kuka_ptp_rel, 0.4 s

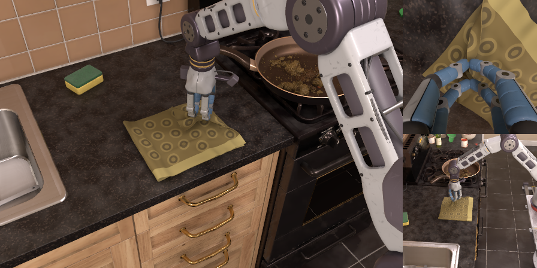R joints -4 39 87 0 54 -131, 910 43 51, 0 0 -100, -71 71 -1, 0, tips 19 -7 148, 18 6 148, -18 4 147, -18 -5 147. Torso joints 403. Base. Camera 196 469 772, 62 -37 -69, -50 -87 2

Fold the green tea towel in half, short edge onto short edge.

PTP_REL {A1 1.22, A2 1.06, A3 -1.74, A4 -0.01, A5 0.78, A6 14.19}
